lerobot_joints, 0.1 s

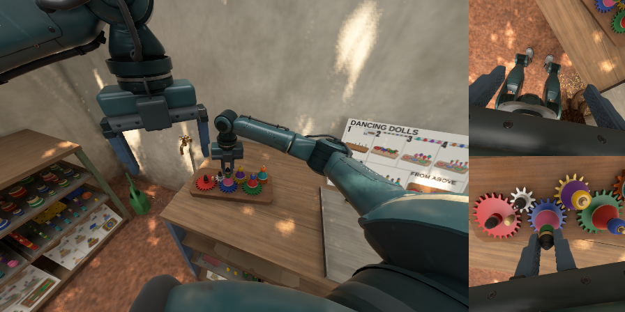R joints 69 32 -67 82 71 -98 64, 532 -183 125, 0 1 -100, -34 -94 -1, 19. L joints 110 12 -75 97 -68 106 -89, 352 -14 377, 0 0 -100, 0 -100 0, 110. Torso joints 471. Base. Camera 109 -33 551, 72 -30 -62, -39 -92 0
{"right_j1.pos": 69.0, "right_j2.pos": 32.5, "right_j3.pos": -67.0, "right_j4.pos": 82.0, "right_j5.pos": 71.2, "right_j6.pos": -97.9, "right_j7.pos": 64.2, "right_grip.pos": 18, "left_j1.pos": 109.9, "left_j2.pos": 11.7, "left_j3.pos": -74.9, "left_j4.pos": 96.6, "left_j5.pos": -67.5, "left_j6.pos": 105.7, "left_j7.pos": -89.2, "left_grip.pos": 100, "t1.pos": 471.1, "forward.pos": 0.0, "left.pos": 0.0, "turn_left.pos": 0.0}

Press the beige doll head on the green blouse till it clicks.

{"right_j1.pos": 69.4, "right_j2.pos": 32.4, "right_j3.pos": -66.8, "right_j4.pos": 82.2, "right_j5.pos": 71.4, "right_j6.pos": -98.4, "right_j7.pos": 64.4, "right_grip.pos": 0, "left_j1.pos": 110.0, "left_j2.pos": 11.7, "left_j3.pos": -74.8, "left_j4.pos": 96.8, "left_j5.pos": -67.5, "left_j6.pos": 105.7, "left_j7.pos": -89.1, "left_grip.pos": 100, "t1.pos": 471.1, "forward.pos": 0.0, "left.pos": 0.0, "turn_left.pos": 0.0}
